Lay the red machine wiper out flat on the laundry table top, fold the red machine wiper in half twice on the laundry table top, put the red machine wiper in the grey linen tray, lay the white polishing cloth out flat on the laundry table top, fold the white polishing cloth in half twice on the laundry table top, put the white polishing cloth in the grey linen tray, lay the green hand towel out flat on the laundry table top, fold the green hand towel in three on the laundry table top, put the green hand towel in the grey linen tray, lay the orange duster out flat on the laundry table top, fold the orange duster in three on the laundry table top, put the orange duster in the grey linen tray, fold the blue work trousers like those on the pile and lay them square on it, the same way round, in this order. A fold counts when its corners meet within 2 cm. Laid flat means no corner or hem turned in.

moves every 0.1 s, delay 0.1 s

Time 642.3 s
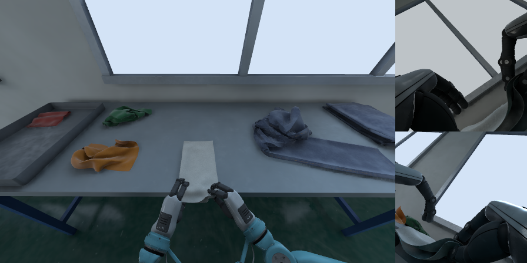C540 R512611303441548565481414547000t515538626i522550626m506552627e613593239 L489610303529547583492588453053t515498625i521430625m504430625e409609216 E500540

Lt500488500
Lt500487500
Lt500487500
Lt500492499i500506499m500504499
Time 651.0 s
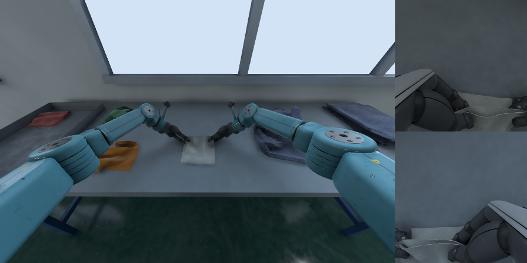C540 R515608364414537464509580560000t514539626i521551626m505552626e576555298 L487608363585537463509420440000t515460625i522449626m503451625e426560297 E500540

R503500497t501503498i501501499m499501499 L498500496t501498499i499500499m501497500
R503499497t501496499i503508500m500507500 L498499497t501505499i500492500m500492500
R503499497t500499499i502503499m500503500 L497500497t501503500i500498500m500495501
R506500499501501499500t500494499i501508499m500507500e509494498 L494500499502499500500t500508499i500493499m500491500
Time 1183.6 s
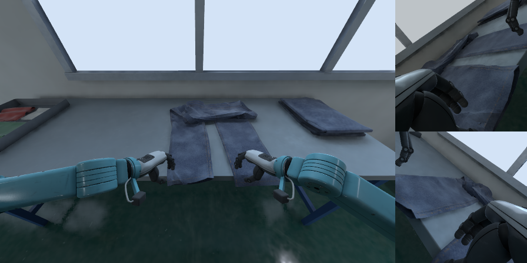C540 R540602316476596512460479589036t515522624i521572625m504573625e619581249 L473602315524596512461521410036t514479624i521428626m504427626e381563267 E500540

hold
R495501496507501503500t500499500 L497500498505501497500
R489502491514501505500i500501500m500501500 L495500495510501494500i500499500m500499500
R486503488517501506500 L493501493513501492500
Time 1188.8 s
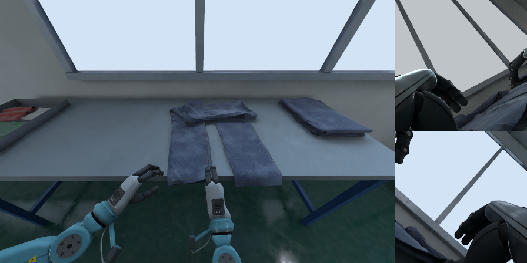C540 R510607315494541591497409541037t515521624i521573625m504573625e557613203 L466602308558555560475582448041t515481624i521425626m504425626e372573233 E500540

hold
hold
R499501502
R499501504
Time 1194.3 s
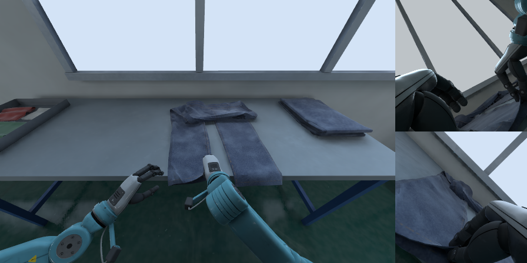C540 R509610323498593537494463593000t515538626i522551626m504550626e564613248 L466602308558555560475582448041t515481624i521425626m504425626e372573233 E500540

Rt504529487i497480490m501490494
Rt505533485i497477489m501489494
Rt505532485
hold
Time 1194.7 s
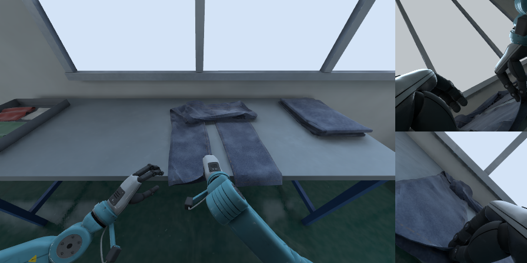C540 R509610323498593537494463593000t514540625i522549625m502549625e564613248 L466602308558555560475582448041t515481624i521425626m504425626e372573233 E500540

hold
R501496498506499501500
R501492497513497501500
R502490496516497502500
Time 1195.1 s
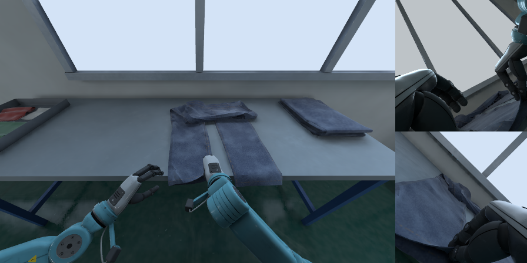C540 R509609322497591542493458590000t514540625i522548625m502549625e565613247 L466602308558555560475582448041t515481624i521425626m504425626e372573233 E500540

R502490497516497502500
R501490497516497502500
R501491497516497502500
R502493496513500506500
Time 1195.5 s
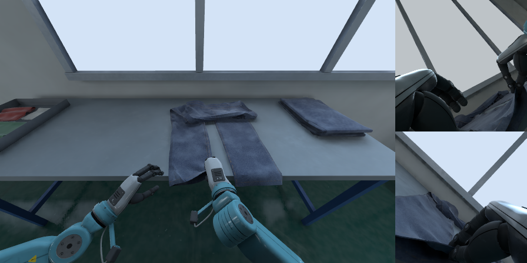C540 R510604322492578562491438578000t514540625i522548625m502549625e573613241 L466602308558555560475582448041t515481624i521425626m504425626e372573233 E500540

R502495496510502511500
R501496497508503513500
R502497498508504513500
R502496498508504514500
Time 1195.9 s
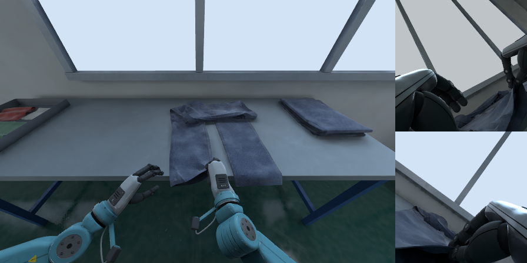C540 R510602321483567573503427568000t514540625i522548625m502549625e577614234 L466602308558555560475582448041t515481624i521425626m504425626e372573233 E500540

R502496498508504514500
R502496498508504514500
R502496498508504514500
R501496498508504513500
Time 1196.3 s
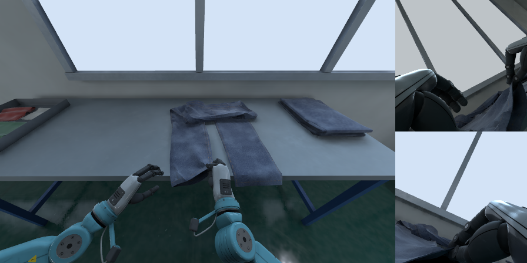C540 R511599320475552582525422557000t514540625i522548625m502549625e575615226 L466602308558555560475582448041t515481624i521425626m504425626e372573233 E500540

R501496498507504513500
R502497498504504515500
R502498499501504516500
R502498499499503516500
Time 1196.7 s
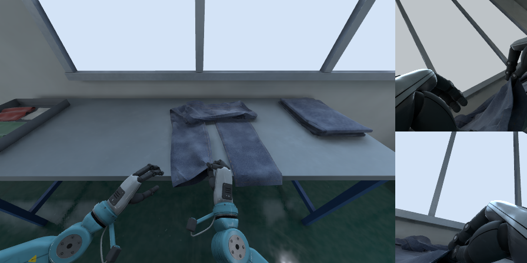C540 R511597320470541586544426550000t514540625i522548625m502549625e571615223 L466602308558555560475582448041t515481624i521425626m504425626e372573233 E500540

R502498499499503516500
R502498499499503517500e494500498
R501498499499502517500e498500503
R501498499498502516500e497500503
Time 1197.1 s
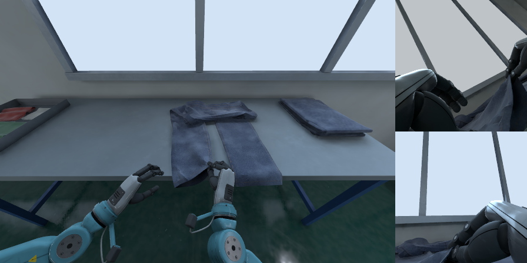C540 R512596320464534587563440549000t514540625i522548625m502549625e569616223 L466602308558555560475582448041t515481624i521425626m504425626e372573233 E500540

R502498499498503516500
R501497499499503516500
R501498499499502515500
R501499500499501509500
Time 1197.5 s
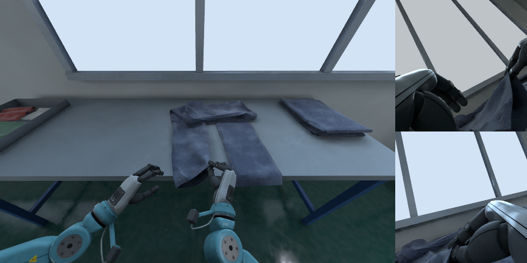C540 R512596319461528588575455548000t514540625i522548625m502549625e566616222 L466602308558555560475582448041t515481624i521425626m504425626e372573233 E500540

R501499500
hold
hold
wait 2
R500500500500500501500 Le502506493
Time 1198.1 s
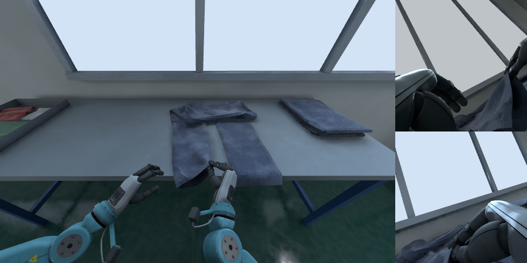C540 R512595320460526588577459548000t514540625i522548625m502549625e565616221 L466602308558555560475582448041t515481624i521425626m504425626e372573233 E500540

Le505513485
Le507516481
Le509518479
Le512519477
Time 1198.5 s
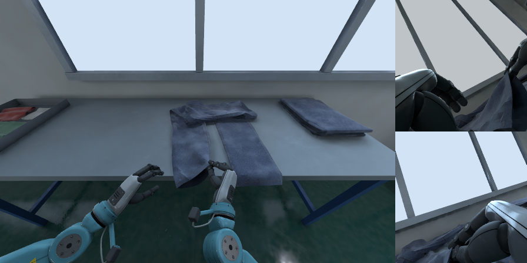C540 R512595319459526588578459548000t514540625i522548625m502549625e565616221 L466602308558555560475582448041t515481624i521425626m504425626e375579226 E500540

Le515521476
Le518522475
R500500499 Le521524475
Le523523476
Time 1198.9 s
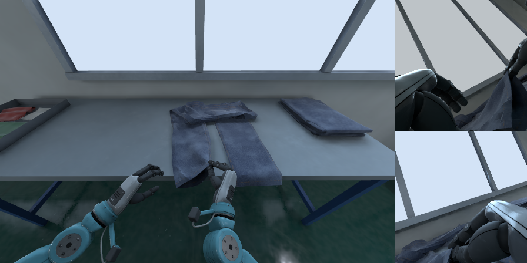C540 R512595320459526588578459548000t514540625i522548625m502549625e565616221 L466602308558556560475582448041t515481624i521425626m504425626e380586218 E500540

Le519517482
hold
hold
hold
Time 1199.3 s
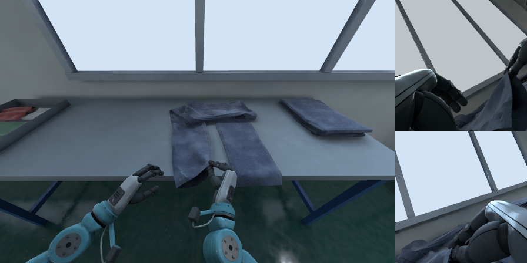C540 R512595319460526588578459548000t514540625i522548625m502549625e565616221 L466602308558555560475582448041t515481624i521425626m504425626e387593211 E500540

hold
hold
R500500500
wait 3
L500501500
hold
L500501500499500501500
L500501499e500500500
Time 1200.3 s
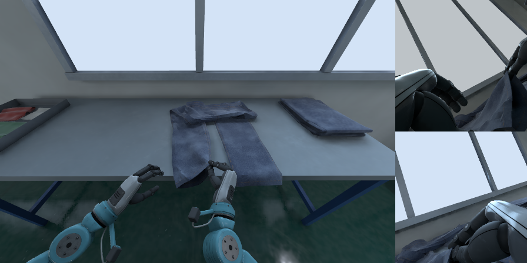C540 R512595319460526588578459548000t514540625i522548625m502549625e565616221 L466602308557556560475582448041t515481624i521425626m504425626e387593211 E500540

L500502499
L501502499499501500500
L501502499499501501500e499499502
hold
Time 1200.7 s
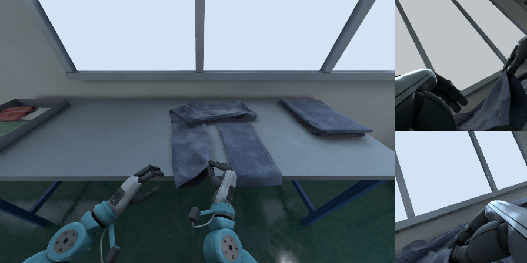C540 R512595319460526588578459548000t514540625i522548625m502549625e565616221 L466603308557557559474581447041t515481624i521425626m504425626e387593211 E500540

L501501499
L501501499499501500500
L501501498499502500500
L501501498
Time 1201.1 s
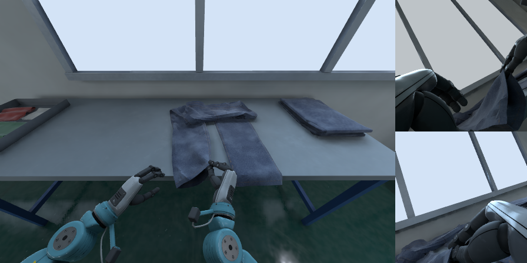C540 R512595319460526588578459548000t514540625i522548625m502549625e565616221 L466604307558558558473580447041t515481624i521425626m504425626e386593212 E500540

L502500498500501500500
hold
L501499499501501500500
L501499499
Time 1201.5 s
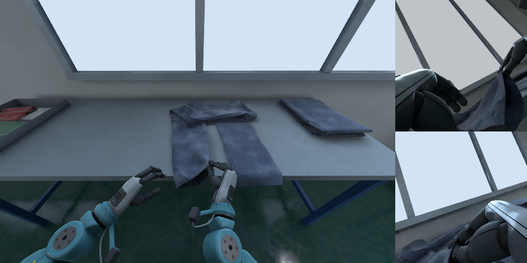C540 R512595319460526588578459548000t514540625i522548625m502549625e565616221 L467604306558558557472580447041t515481624i521425626m504425626e386592212 E500540

L501498499
L500498500501501499500e499499501
L500498500e500500500
L500498501501500499500e500500500
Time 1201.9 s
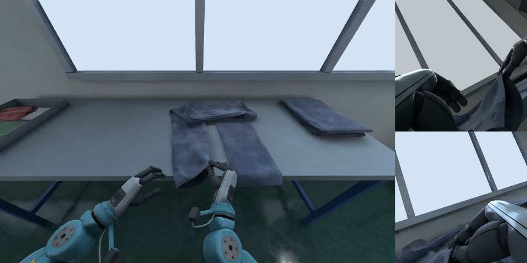C540 R512595319460526588578459548000t514540625i522548625m502549625e565616221 L467603306560557557472581448041t515481624i521425626m504425626e387593211 E500540

L500498501501499499500e500499500
L499499501e500499500
L498499501501499500500e499499500
L498499501501498500500e499499500
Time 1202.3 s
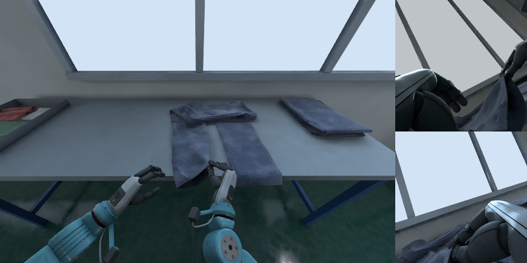C540 R512595320460526588578459548000t514540625i522548625m502549625e565616221 L467602307560556558473582449041t515481624i521425626m504425626e387593211 E500540

Le499500500
L499500501
L499500502500499500500
L499499502e500500500
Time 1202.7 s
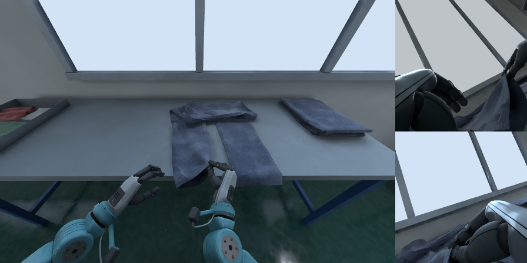C540 R512595319460526588578459548000t514540625i522548625m502549625e565616221 L466602307559555559474582449041t515481624i521425626m504425626e386593211 E500540

L499500501500499500500e499499500
Le499499500
L499501500500499500500
L499500500
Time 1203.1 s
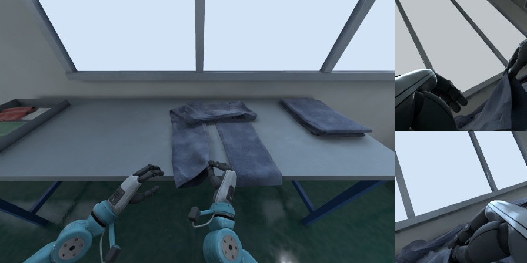C540 R512595320460526588578459548000t514540625i522548625m502549625e565616221 L466602308558555560475582449041t515481624i521425626m504425626e387593212 E500540

hold
hold
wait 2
L502502498498496494500
L503504496497492487500
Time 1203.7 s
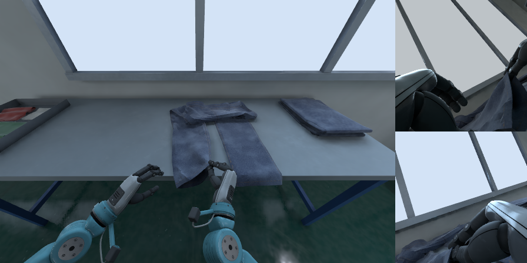C540 R512595320460526588578459548000t514540625i522548625m502549625e565616221 L466602308558555560475582448041t515481624i521425626m504425626e387593211 E500540

L504504495496490484500
L504504495496491484500
L505505495496491484500
L505505495497490485500
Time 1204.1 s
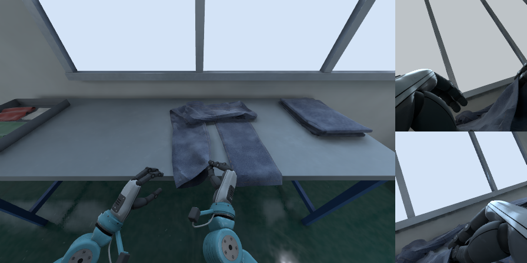C540 R512595320460526588578459548000t514540625i522548625m502549625e565616221 L467603306561545565502581442041t515481624i521425626m504425626e396598204 E500540

L505505495497490485500
L505505494496491484500
L504505494496491484500
L504505495496490484500
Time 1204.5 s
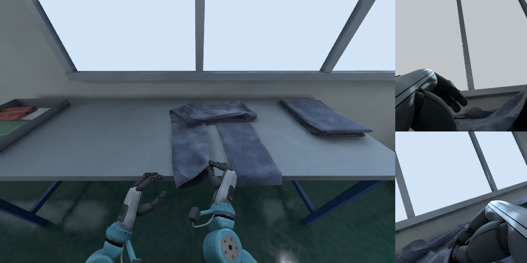C540 R512595320460526588578459548000t514540625i522548625m502549625e565616221 L469605304561534572529575440041t515481624i521425626m504425626e405602198 E500540

L505505495496490484500
L505505495496491485500
L505504495496491485500
L506504495496491484500
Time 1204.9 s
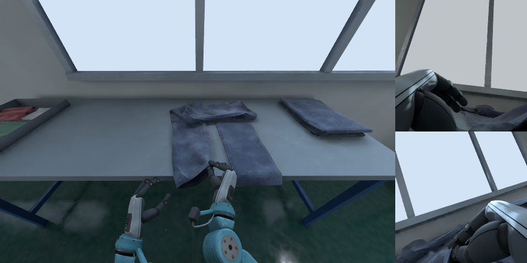C540 R512595320460526588578459548000t514540625i522548625m502549625e565616221 L471607302558526577550564441041t515481624i521425626m504425626e412604194 E500540

L506504495496491484500
L505504495496491485500
L505503495496490485500e523503494
L506504495496491484500e517503499
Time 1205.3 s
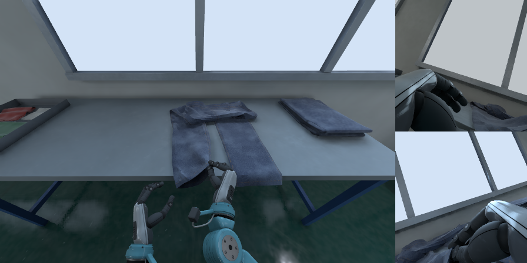C540 R512595320460526588578459548000t514540625i522548625m502549625e565616221 L473608300552518584570546446041t515481624i521425626m504425626e423606190 E500540

L506506498496494483500e509504505
L505507502496497482500e506504506
L504508504496499482500e503505508
L504508504496499482500e500505509
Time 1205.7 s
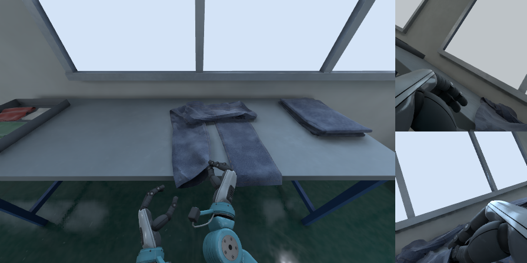C540 R512595320460526588578459548000t514540625i522548625m502549625e565616221 L475611300548510587585521451041t515481624i521425626m504425626e429608192 E500540

L504508504495499482500e501504508
L504507504495499482500e501504508
L504507503495499482500e500504509
L505507503496499482500e501504508
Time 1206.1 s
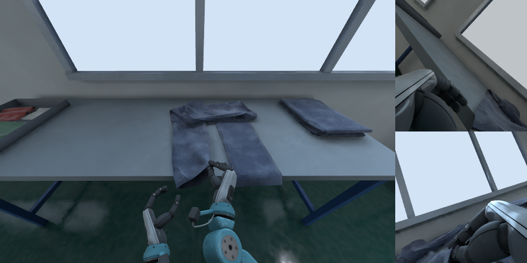C540 R512595320460526588578459548000t514540625i522548625m502549625e565616221 L477613302548504588588498452041t515481624i521425626m504425626e429609195 E500540

L505508503496499481500e501503509
L505508503496499481500e499504510
L505508504495499482500e500503509
L505508504495499482500e500503509
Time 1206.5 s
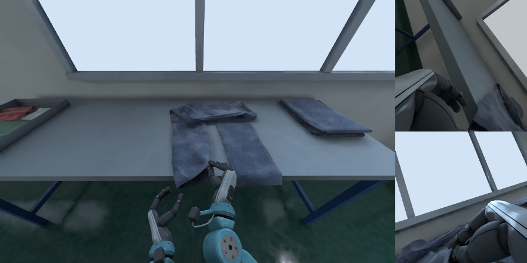C540 R512595320460526588578459548000t514540625i522548625m502549625e565616221 L479616303547496588584471454041t515481624i521425626m504425626e429611199 E500540

L505507504496499482500e498503511
L505508504496499482500e499503508
L505508503495499482500e503502504
L505507503496499483500e501502505
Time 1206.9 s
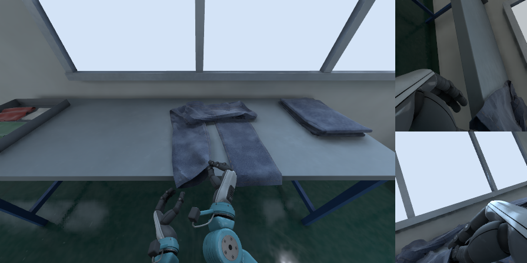C540 R512595320460526588578459548000t514540625i522548625m502549625e565616221 L481619305543489590574447458041t515481624i521425626m504425626e429612203 E500540

L503504502497500489500e499501505
Le498500502
hold
hold
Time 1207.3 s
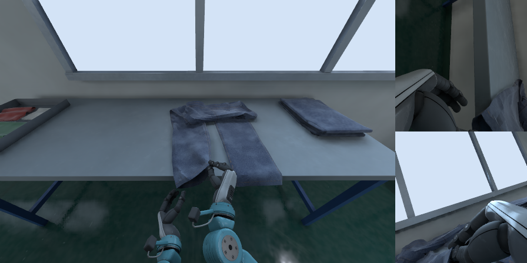C540 R512595320460526588578459548000t514540625i522548625m502549625e565616221 L482621305541486590564434461041t515481624i521425626m504425626e429613205 E500540

hold
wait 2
L500499506t500498500i500503499m500501499
L500498512t500493499i500506499m500503499
L499498515t500495500i500504500m500505500e500504514
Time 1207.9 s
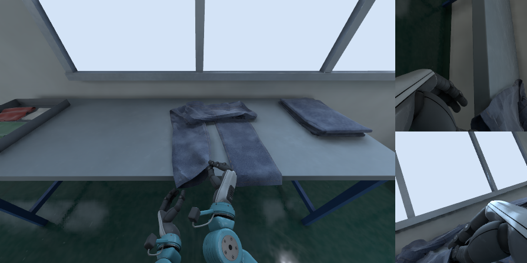C540 R512595320460526588578459548000t514540625i522548625m502549625e565616221 L482621308541486590564434461037t515479624i521428625m504426625e429613206 E500540

L498498514t500494500i500503500m500502500e497503516
L497499509t500501500i500500501e495502511
L496500505t500501500i500501500m500501500
L495500503t500495499i500505499m500503500
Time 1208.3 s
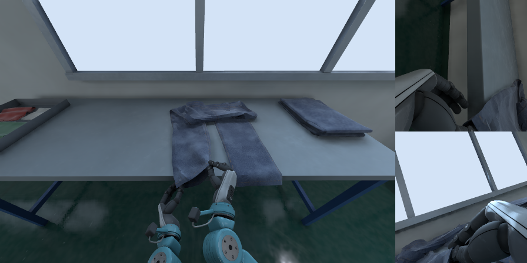C540 R512595320460526588578459548000t514540625i522548625m502549625e565616221 L481620312541486590564434461032t515476624i521430626m504428625e428614210 E500540

L495500502t500500501i500503500m500501501
L498499500t500497500i500504500m500504500
L501498499t500498501i500503501m500505500
L503497498t500496500i500505500m500506500
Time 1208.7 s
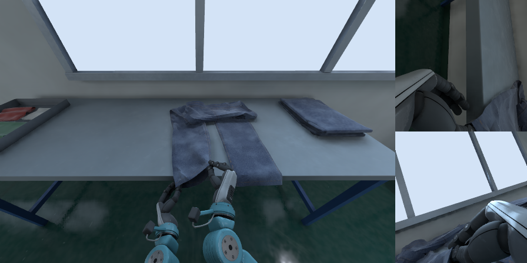C540 R512595319460526588578459548000t514540625i522548625m502549625e565616221 L480620312541486590564434461024t515473624i521435625m504433625e427614211 E500540

L503497498t500494500i500505500m500505500
L503497498i500506500m500505500
L503497499t500496500i500505500m500505500
L503498499t500496500i500506500m500505500
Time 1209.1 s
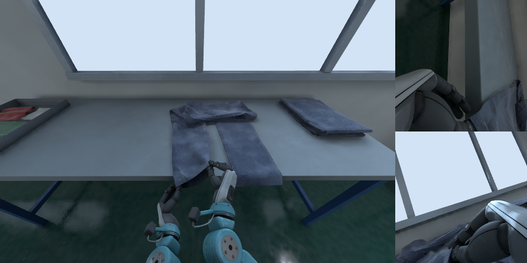C540 R512595319460526588578459548000t514540625i522548625m502549625e565616221 L481618312541486590564434461012t515467624i521442626m504439625e428614210 E500540

L502498499t500496500i500506500m500505500
L501498499t500496500i500506500m500505500
Lt500496500i500507499m500505500
Lt500496500i500507498m500506500
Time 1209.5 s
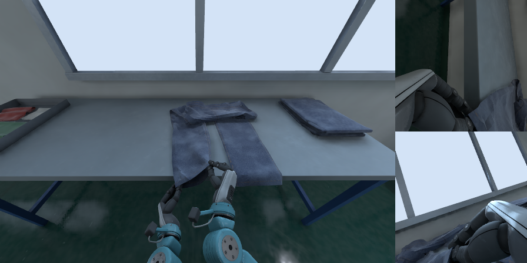C540 R512595319460526588578459548000t514540625i522548625m502549625e565616221 L482618311541486590564434461002t515463624i521447626m504445626e429614210 E500540

Lt500495500m500506500
Lt500494500m500506500
Li499502499m500502499
Lt501485495i498509496m500505497
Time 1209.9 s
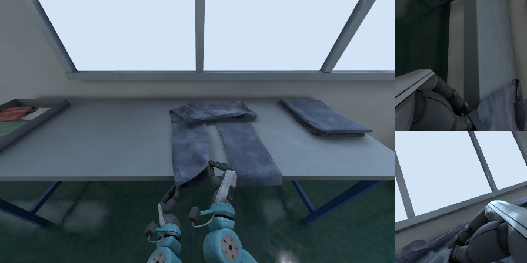C540 R512595319460526588578459548000t514540625i522548625m502549625e565616221 L482618311541486590564434461000t515462626i522449626m504451626e429614210 E500540

Lt502475489i497517493m501508495
Lt504469485i497522490m501511494
hold
hold
hold
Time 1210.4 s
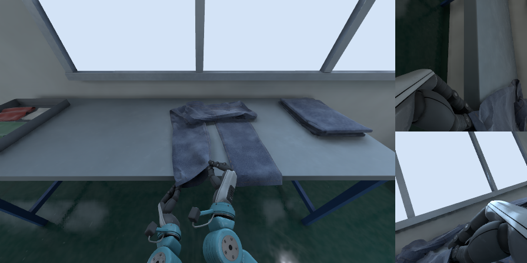C540 R512595319460526588578459548000t514540625i522548625m502549625e565616221 L482618311541486590564434461000t515460625i522450626m505452625e429614210 E500540

R501501499499501503500e501500501 L498495501501500507500i496521490
R502503498498502507500e501500501 L497490502501499514500
R503504497498502509500e502500502 L496487503502499517500
R504504497498502509500e502500501 L495486504502500517500
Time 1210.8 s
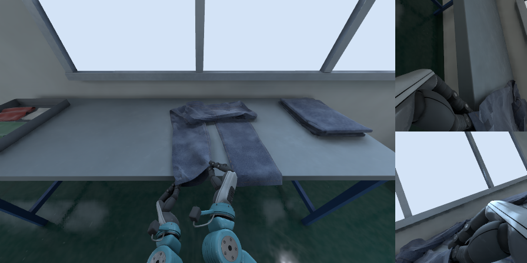C540 R513596319459525588582467547000t513540625i522548625m502549625e565616222 L481615312542492590574445461000t515460625i522451625m505453625e429614212 E500540

R504504498498502508500e500500499 L495487504502500517500
R503504498498502508500e497499497 L496487503501500517500
R503504498498503509500 L496487502501499517500
R503503498498502509500 L496487503502500517500
